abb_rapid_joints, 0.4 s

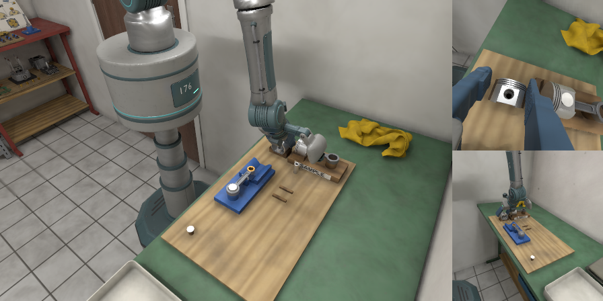R joints 12 66 103 72 41 12, 541 50 58, 8 62 -78, 100 -6 5, 61. Torso joints 360. Camera 802 -681 675, -44 62 -65, 83 55 -4
MoveAbsJ [11.9,66.1,102.6,71.8,40.8,12.4], vmax, fine, tool0;
g_MoveTo 61.0;
Set_torso [359.6];

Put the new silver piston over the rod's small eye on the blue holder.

MoveAbsJ [11.9,66.7,102.4,72.4,40.6,11.8], vmax, fine, tool0;
